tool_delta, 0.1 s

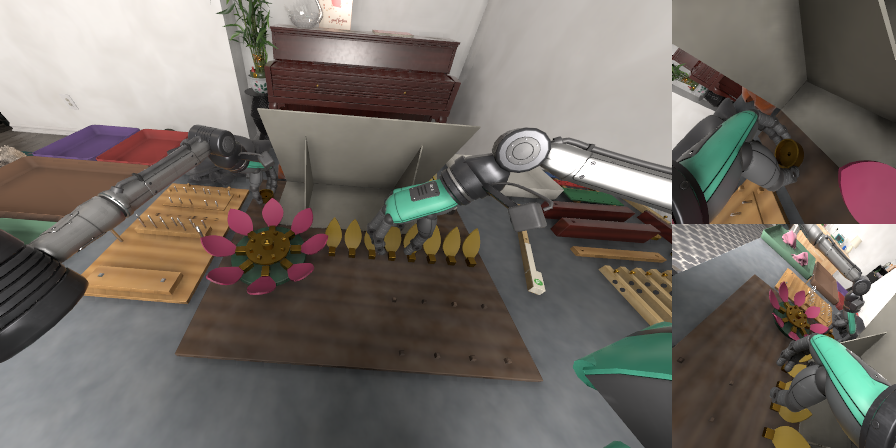R 128 312 260, 0 100 0, -99 0 12, 33, tips 15 23 125, 24 71 126, 6 71 125, -10 40 66, -21 40 59. L -176 399 510, 0 100 0, -33 0 -95, 39, tips 16 -19 124, 24 -73 125, 6 -73 126, -10 -42 57, -22 -42 51. Base. Camera 428, 4 70 71, 100 -6 0

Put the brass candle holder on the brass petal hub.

R500500500500500500501t500499500i500500500r500500499l500500500 L500500498500500500485t501487498i499506499m500506499r500500500l501500500 B500500500
